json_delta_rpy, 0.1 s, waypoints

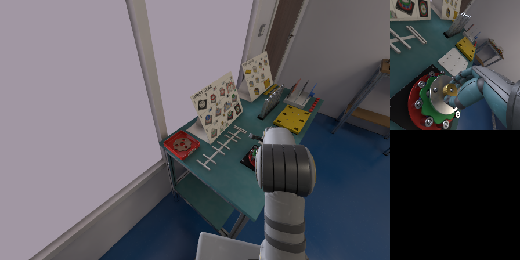R 564 -69 888, -1 3 -100, 84 -54 -3, 25, tips 14 21 104, 21 59 106, 5 59 105. Base. Camera 20 176 1481, 72 15 -68, 20 -98 0

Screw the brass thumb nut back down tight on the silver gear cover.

{"arm": {"position": {"x": 1.1, "y": 0.5, "z": 2.0}, "rotation": {"roll": -1.9, "pitch": -0.8, "yaw": -49.2}, "grip": 0.12, "thumb": {"thumb_x": 1.2, "thumb_y": 14.3, "thumb_z": -3.5}, "index": {"index_x": -1.8, "index_y": -10.9, "index_z": -2.4}, "middle": {"middle_x": 0.1, "middle_y": -6.9, "middle_z": -2.0}}, "base": {"forward": -0.1, "left": 0.8, "turn_left": 0.0}}
